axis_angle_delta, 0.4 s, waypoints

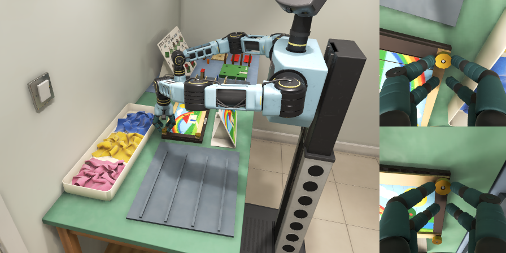R 547 -310 50, -8 -1 -100, 17 -99 0, 19, tips 19 -17 131, 19 18 131, -19 12 129, -19 -12 129. L 546 -10 50, 2 -7 -100, 95 30 0, 19, tips 19 18 131, 19 -17 131, -19 -13 130, -19 12 130. Base. Camera 181 1044 798, 19 -81 -56, -97 -24 2

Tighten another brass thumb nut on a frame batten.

right position: 0.6 1.6 -0.1; rotation: 0.00 0.00 -1.00 60.0; gripper: 0.5; thumb: 0.0 0.2 0.0; index: 0.0 -0.6 -0.2; middle: 0.0 0.2 0.0; ring: 0.0 -0.2 0.0
left position: -1.9 0.4 0.0; rotation: 0.00 0.00 -1.00 60.1; gripper: 0.4; thumb: 0.0 -0.5 -0.1; index: 0.0 0.6 -0.1; middle: 0.0 -0.1 0.0; ring: 0.0 0.1 0.0
base: 0.0 0.0 0.0
